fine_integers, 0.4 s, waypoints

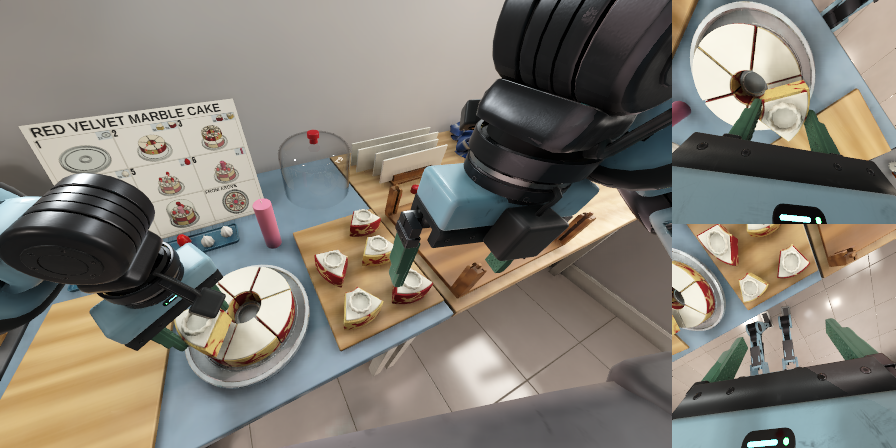R 330 -158 243, 0 0 -100, 0 -100 0, 110. L 367 171 112, 0 0 -100, -73 68 0, 59. Base. Camera 211 -12 458, 68 -10 -72, -15 -99 0
32965,-15797,24326,31412,-4,4,11000,36687,17104,11214,-12461,28793,-39,5934,0,0,0

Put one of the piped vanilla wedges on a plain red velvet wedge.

32960,-15804,24326,31412,-5,5,11000,36752,17046,9744,-12452,28787,-51,5339,-19,-13,2
